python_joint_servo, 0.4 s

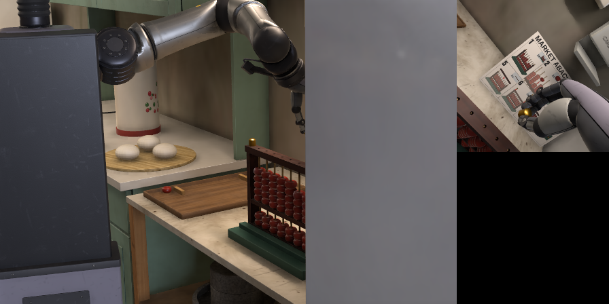R joints 144 69 -138 108 -71 96 65, -145 -525 283, 0 0 -100, 34 -94 -1, 8, tips 12 29 104, 20 49 105, 5 50 106, -8 36 47. Torso joints 829. Base. Camera -1583 -54 628, 95 -20 -25, -22 -98 -3
arm.servo_j([2.517, 1.200, -2.402, 1.888, -1.247, 1.673, 1.141])
arm.gripper.move(0.008)
arm.move_thumb(0.012, 0.029, 0.104)
arm.move_index(0.020, 0.049, 0.105)
arm.move_middle(0.005, 0.050, 0.106)
arm.move_ring(-0.008, 0.036, 0.047)
torso.move(0.829)
base.move(0.000, 0.000, 0.000)

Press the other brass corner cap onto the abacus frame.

arm.servo_j([2.423, 1.550, -2.500, 1.722, -0.983, 1.870, 1.282])
arm.gripper.move(0.000)
arm.move_thumb(0.015, 0.042, 0.100)
arm.move_index(0.018, 0.041, 0.102)
arm.move_middle(0.005, 0.043, 0.103)
torso.move(0.828)
